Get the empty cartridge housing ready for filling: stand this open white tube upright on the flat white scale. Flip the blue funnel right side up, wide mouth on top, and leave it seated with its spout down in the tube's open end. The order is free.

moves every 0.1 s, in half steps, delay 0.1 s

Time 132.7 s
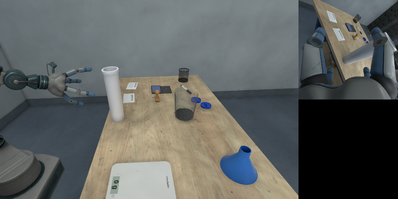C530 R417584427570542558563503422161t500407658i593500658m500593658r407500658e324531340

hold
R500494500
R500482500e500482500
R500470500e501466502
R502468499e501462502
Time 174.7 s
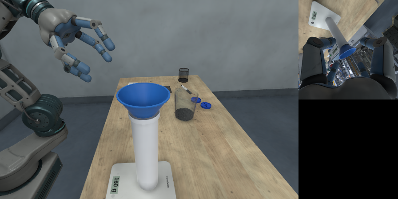C530 R464531354571568481568427491099t500441658i559500658m500559658r441500658e366527371

hold
hold
hold
hold
hold
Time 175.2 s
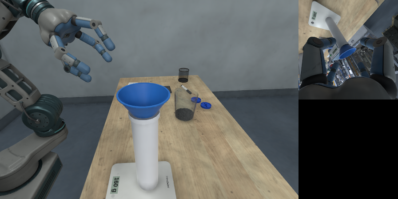C530 R464531354571568481568427491099t500441658i559500658m500559658r441500658e366527371

done
